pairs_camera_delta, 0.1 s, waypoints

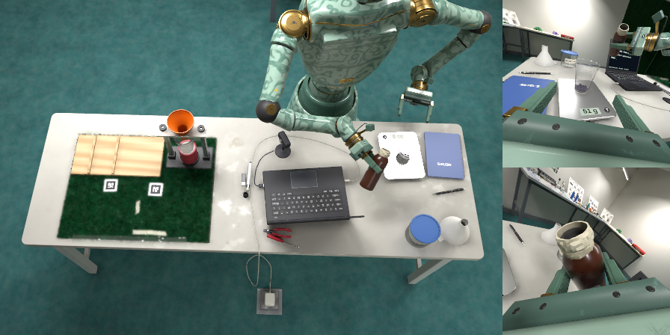R 471 3 1752, 64 75 -18, -44 15 -89, 53. L 672 -212 1975, -28 90 -32, -96 -25 12, 104. Base. Camera 1801, 0 -42 -91

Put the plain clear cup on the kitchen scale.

R: position x=-83 y=+0 z=-40 rotation rx=+5.4 ry=+11.4 rz=+7.2 grip=-9 | L: position x=+0 y=+0 z=+0 | base forward=+0 left=+0 turn_left=+0.0
